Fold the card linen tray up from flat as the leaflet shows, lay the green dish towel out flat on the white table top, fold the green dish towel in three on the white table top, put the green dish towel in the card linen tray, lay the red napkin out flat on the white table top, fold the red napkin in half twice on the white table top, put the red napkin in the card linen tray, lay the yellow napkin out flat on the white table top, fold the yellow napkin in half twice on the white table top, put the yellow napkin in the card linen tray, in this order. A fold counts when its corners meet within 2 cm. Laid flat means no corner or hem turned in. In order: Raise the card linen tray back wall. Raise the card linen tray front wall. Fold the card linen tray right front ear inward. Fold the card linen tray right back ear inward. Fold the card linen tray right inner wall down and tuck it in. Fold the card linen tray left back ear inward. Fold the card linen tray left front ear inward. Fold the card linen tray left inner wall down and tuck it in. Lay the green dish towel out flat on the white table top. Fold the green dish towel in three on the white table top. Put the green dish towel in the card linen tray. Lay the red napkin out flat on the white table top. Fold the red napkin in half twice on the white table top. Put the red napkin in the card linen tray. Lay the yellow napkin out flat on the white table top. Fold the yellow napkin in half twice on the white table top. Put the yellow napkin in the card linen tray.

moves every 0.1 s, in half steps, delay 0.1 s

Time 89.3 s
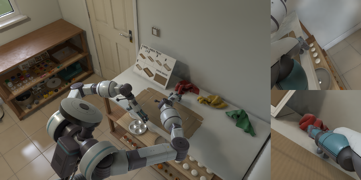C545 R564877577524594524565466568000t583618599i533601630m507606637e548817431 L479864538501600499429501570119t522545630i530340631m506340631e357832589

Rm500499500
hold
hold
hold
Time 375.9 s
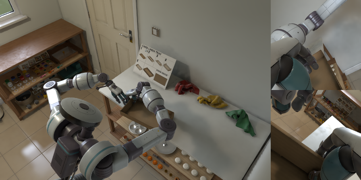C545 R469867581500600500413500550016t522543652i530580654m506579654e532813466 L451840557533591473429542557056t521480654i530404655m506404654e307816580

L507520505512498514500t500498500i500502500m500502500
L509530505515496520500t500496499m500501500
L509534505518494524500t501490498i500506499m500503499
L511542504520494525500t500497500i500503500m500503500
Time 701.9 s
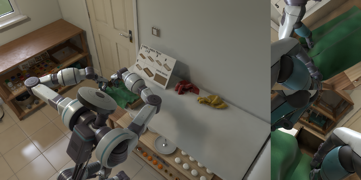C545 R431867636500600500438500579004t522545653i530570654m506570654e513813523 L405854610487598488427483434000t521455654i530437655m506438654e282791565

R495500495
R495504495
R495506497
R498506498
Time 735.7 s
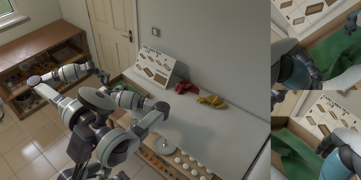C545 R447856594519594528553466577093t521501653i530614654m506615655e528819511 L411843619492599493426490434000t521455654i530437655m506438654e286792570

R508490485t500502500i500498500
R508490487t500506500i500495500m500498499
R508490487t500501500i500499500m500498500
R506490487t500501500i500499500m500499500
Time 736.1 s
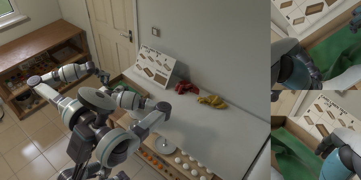C545 R449854590519594528553466577086t521506654i530610655m506613655e531818509 L411843619492599493426490434000t521455654i530437655m506438654e286792570

R502490488t500505500i500496500m500497500
R502490490t500500499i500499500
R501492492t500503500i500497500
Rt500497500i500502500
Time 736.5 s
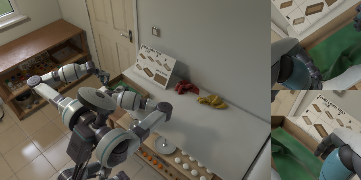C545 R450852588519594528553466577078t521510654i530607655m506610654e532817508 L411843619492599493426490434000t521455654i530437655m506438654e286792570

R500498498
hold
hold
R507490491495502505500t500501500i500499500m500498500e508490497
R511480480489504508500t500504500i500496500m500495500e515470494
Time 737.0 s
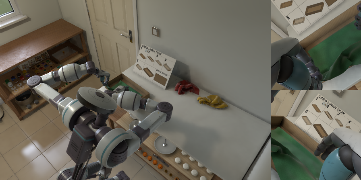C545 R450851587519594528553466577081t521507654i530608655m506610654e532817508 L411843619492599493426490434000t521455654i530437655m506438654e286792570

R518472471483506511500m500495500e521452491
R520470471482508513500t500505500i500495500m500495500e524442486
R527472468480508515500i500496500m500495500e531442479
R533472467478506515500t500505500i500494500m500494500e536442470 L502500502
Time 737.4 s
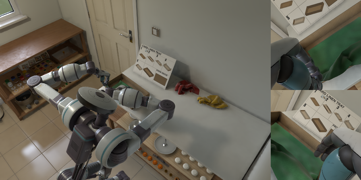C545 R453847582513597518558477578073t521511654i530604655m506604654e536809506 L411843619492599493426490434000t521455654i530437655m506438654e286792570

R541476465478506515500t500507500m500495500e541446461 L507496505
R542474467480504515500t500509500i500495500m500495500e542442457 L514488510498500502500
R542480469480504515500t500509500i500495500m500495500e542444455 L516488514
R540486472482504515500t500503500i500495500m500495500e537444454 L519488517498500502500
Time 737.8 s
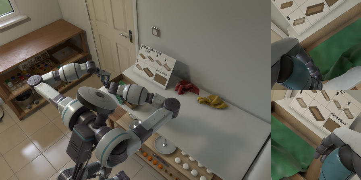C545 R460842574503600504563495578059t521518654i530598655m506598654e544797499 L412842620492599493426489434000t521455654i530437655m506438654e287792572

R539488476486502512500t500503500i500495500m500495500e533442452 L517486520498500502500
R533492481487502510500t500503500i500494500m500495500e526448460 L519488517496500503500
R521494489t500504500e514468476 L521490519
R508498497t500502500m500499500e505488491 L524494525499500504500
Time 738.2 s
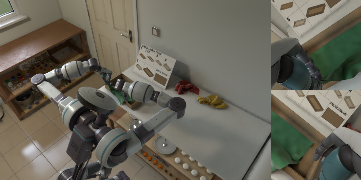C545 R468839568494600494564509576048t522523654i530592655m506592654e551786490 L415839623490599491426487434000t521455654i530437655m506438654e292793577

Rt500508499i500495499m500497500 L527494528499500504500
Rt500501500i500499500m500499500 L529498528
Ri500501500 L528496526498500502500
Rm500501500 L528502524497500505500
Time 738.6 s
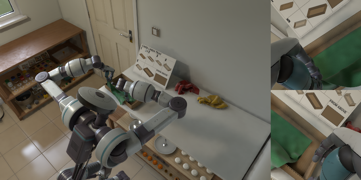C545 R468839568493599492564510576038t522529653i530587654m506589654e552784489 L421838628488599489426484434000t521455654i530437655m506438654e298794584

L526512522497500505500
L526522522497500505500
L523530521497500505500
L523534521497500505500
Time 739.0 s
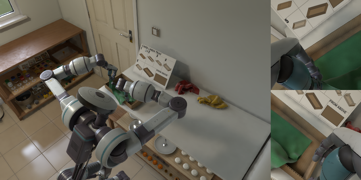C545 R468839568494599492564510576042t521527654i530589655m506589654e552784489 L426840633485598487427480435000t521455654i530437655m506438654e306795590

L523534521497500505500
L523532521497500505500
L521530519
L521526517498500502500
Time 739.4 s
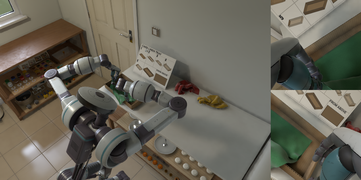C545 R468839568494599492564510576042t521527654i530589655m506589654e552784489 L431847637482597484428476435000t521455654i530437655m506438654e312797595

L519522517498500502500
L519520515498500502500
L514520514498500502500
L514520512498500502500
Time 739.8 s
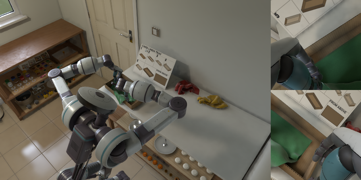C545 R468839568494599492564510576042t521527654i530589655m506589654e552784489 L435852641480596482428473436000t521455654i530437655m506438654e318799598

L512520512498500502500
L512518512
L509510507500500502500
hold
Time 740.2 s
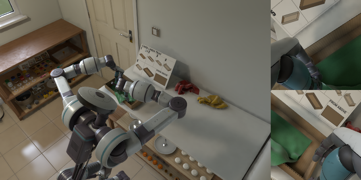C545 R468839568494599492564510576042t521527654i530589655m506589654e552784489 L437856643479596481429471436000t521455654i530437655m506438654e321800600

hold
hold
hold
R497504507498492500500t500501500i500499500m500499500
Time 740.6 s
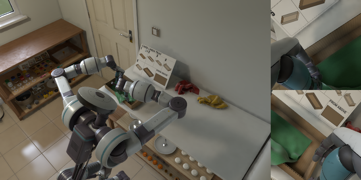C545 R468839568493599492564510576042t521527654i530589655m506589654e552784489 L438856644478596481429471436000t521455654i530437655m506438654e322800601

R494506515498484500500
R491510518498480500500
R491512518500478500500t500502500i500498500m500499500
R491512518500476502500m500499500
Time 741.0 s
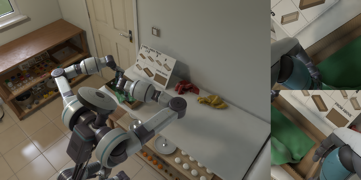C545 R467840570494599490557511581041t521527654i530588655m506589654e551785489 L438856644478596481429471436000t521455654i530437655m506438654e322800601

R493510517500476502500m500499500
R495512517500474502500t500503499i500498500
R493514517500472500500t500502500m500499500e505508495
R491514518498468500500t500502500e503508495 Le498494500
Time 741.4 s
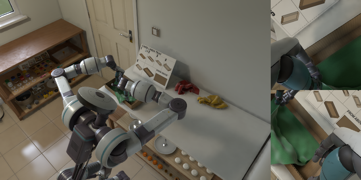C545 R466843574496599489542512590037t522530653i530586655m506588654e552788489 L438856644478596481429471436000t521455654i530437655m506438654e322800601

R491512518498468502500t500506499i500497499m500498499e503512495
R491512520498466502500t500501500i500499500m500497500e505516495
R493516517498466502500t500502500i500498500m500499500e505518495
R493514517500464502500t500506499i500496499m500498500e503518495
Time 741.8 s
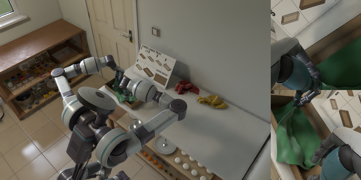C545 R464846577498599487520513597030t522534653i529584654m506586654e552790488 L438856644478596481429471436000t521455654i530437655m506438654e322800601

R494512515500464502500t500499500i500499500m500498500e505516493
R494514511500464502500t500502500i500498500m500499500
R495514509500464502500t499496501i500502501m500499501
R495514507500466502500
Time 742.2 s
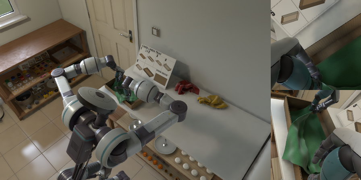C545 R463848580501599486494514599027t522535653i529582654m506584654e553793488 L438856644478596481429471436000t521455654i530437655m506438654e322800601

R495512507500468500500t500498500
R495510507500470500500
R495510507500470502500e500510500
R497510507500472502500
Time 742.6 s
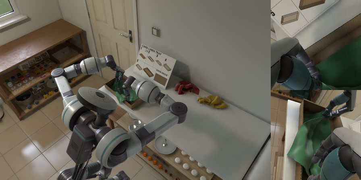C545 R462851582505599486471514595030t521533653i529583655m506583655e553797488 L438856644478596481429471436000t521455654i530437655m506438654e322800601

R497510505500474500500
R496508503500476500500 L500500500
R498508502500478500500
R500506502500480500500
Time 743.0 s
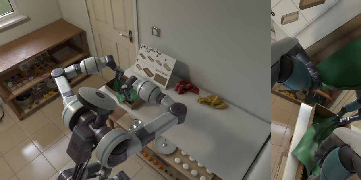C545 R461853583507599488453514587030t521533653i529583655m506583655e553799488 L438856644478596481429471436000t521455654i530437655m506438654e322800601

R498508502500482500500
R498510502500488500500
R500514500
hold
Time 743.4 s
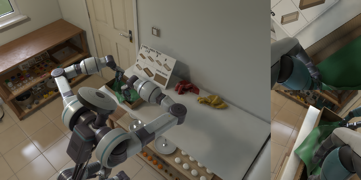C545 R461855583509599489443514581030t521533653i529583655m506583655e552801489 L438856644478596481429471436000t521455654i530437655m506438654e322800601

hold
hold
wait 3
R500510500
R500518500
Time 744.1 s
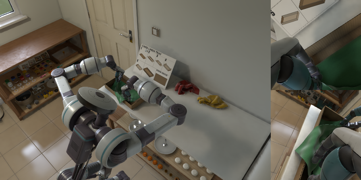C545 R461856583509599489443514581030t521533653i529583655m506583655e552802488 L438856644478596481429471436000t521455654i530437655m506438654e322800601

R500524500e500508498
R500524500e500508498
R500524500e500510498
R500524500e500514500
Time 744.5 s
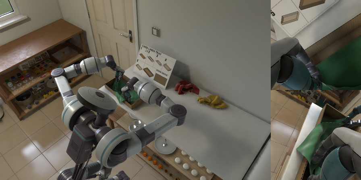C545 R461860583509599489443514581030t521533653i529583655m506583655e552804488 L438856644478596481429471436000t521455654i530437655m506438654e322799601

R500518500e500510500
R500516500e500510500
R500508500e500504498
Rt500501500i500498500m500498499e500502500
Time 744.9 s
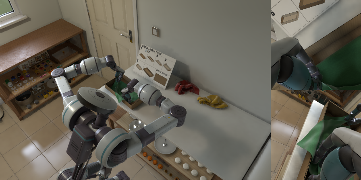C545 R461864583509599489443514581030t521533653i529583655m506583655e552806488 L438856644478596481429471436000t521455654i530437655m506438654e322800601

R498498502t500502500
Rt500507499i500495499m500497499
R499498504t500502500i500497500m500497500
R498500502t500503500i500496500m500496500
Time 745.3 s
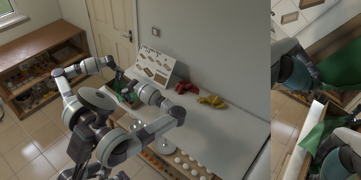C545 R461864584509599489443514581025t522535653i529581655m506581654e552806488 L438856644478596481429471436000t521455654i530437655m506438654e322800601

R496500503t500502500i500497500m500496500
R496500503t500503500i500495500m500496500
R496500503t500503500m500496500
R496500503t500503500i500496500m500496500
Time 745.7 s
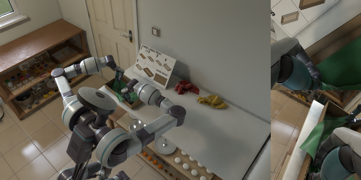C545 R460864584509599489443514581017t522539653i529576654m506576654e552806489 L438856644478596481429471436000t521455654i530437655m506438654e322800601

R496498503t500503500i500496500m500496500
R496498503t500503500i500495500m500496500
R499500504t500503500i500495500m500496500
R499502504t500503500i500495500m500496500
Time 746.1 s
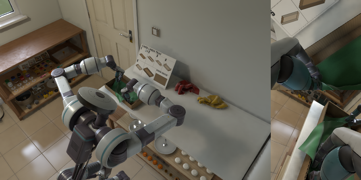C545 R459864585509599489443514581008t522542653i529571655m506572654e551806490 L438856644478596481429471436000t521455654i530437655m506438654e322800601

Rt499503500i500495500m500496500
Rt499503500i500494500m500496500
Rt500504500i500494499m500495500
Rt500504500m500495500
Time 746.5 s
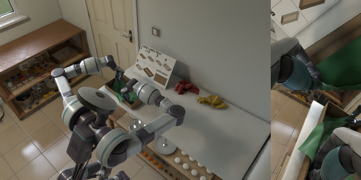C545 R459864585509599489443514581000t521546653i529565655m506567654e551807490 L438856644478596481429471436000t521455654i530437655m506438654e322800601

Rt500504500m500495500
Rt500505500
Rt500505500
Rt500506500
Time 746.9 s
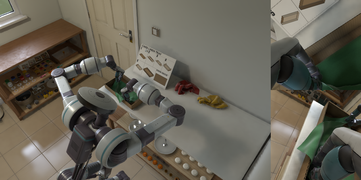C545 R459864585509599489443514581000t521548654i530563655m506561655e551807490 L438856644478596481429471436000t521455654i530437655m506438654e322800601

Ri500498499
Rt501508497i500494498m500498499
Rt502513495i500490497m500496498
Rt502519493i499485495m500494497
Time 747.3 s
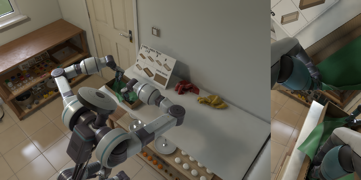C545 R459864585509599489443514581000t521551654i530565655m506561655e551807490 L438856644478596481429471436000t521455654i530437655m506438654e322800601

hold
hold
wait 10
R500498500
R503494504
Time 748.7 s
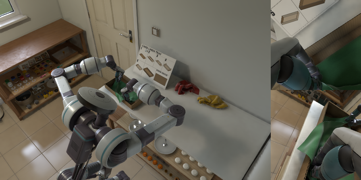C545 R459864585509599489443514581000t520552654i530563655m505559654e551807490 L438856644478596481429471436000t521455654i530437655m506438654e322800601

R507490507
R511490508
R513492506
R513492508
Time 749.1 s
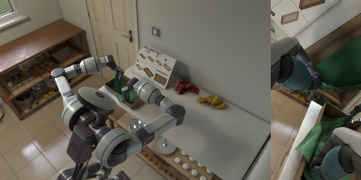C545 R461863587509599489443514581000t520552654i530563655m505559654e551806490 L438856644478596481429471436000t521455654i530437655m506438654e322800601

R516492510t501500500i500499500m501504501
R518494511i500501500m501505501
R518498511
R518498511e502494498
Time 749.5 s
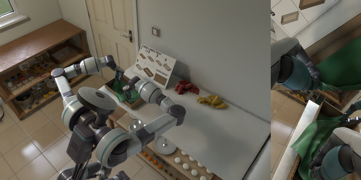C545 R464861589509599489442514581000t520549654i530563655m506563655e551805490 L438856644478596481429471436000t521455654i530437655m506438654e322800601

R518500509e502494498
R515498508
R511502506
R507500505
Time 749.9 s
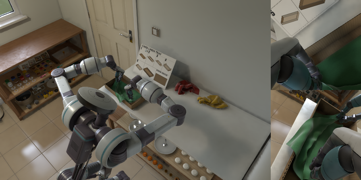C545 R467861590508599489442514581000t520549654i530563655m506564655e552805489 L438856644478596481429471436000t521455654i530437655m506438654e322800601

hold
hold
hold
hold
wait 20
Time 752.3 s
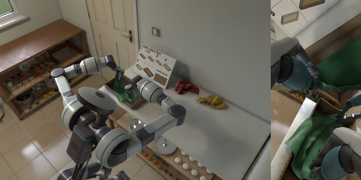C545 R468861591509599489443514581000t520549654i530563655m506564655e552805489 L438856644478596481429471436000t521455654i530437655m506438654e322800601

hold
hold
hold
hold
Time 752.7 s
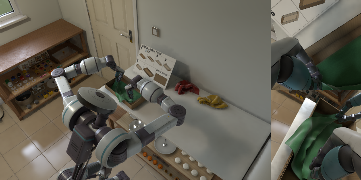C545 R468861591509599489443514581000t520549654i530563655m506564655e552805489 L438856644478596481429471436000t521455654i530437655m506438654e322800601

hold
hold
hold
hold
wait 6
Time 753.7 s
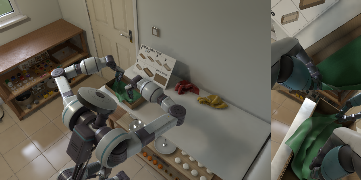C545 R468861591509599489443514581000t520549654i530563655m506564655e552805489 L438856644478596481429471436000t521455654i530437655m506438654e322800601

hold
hold
hold
hold
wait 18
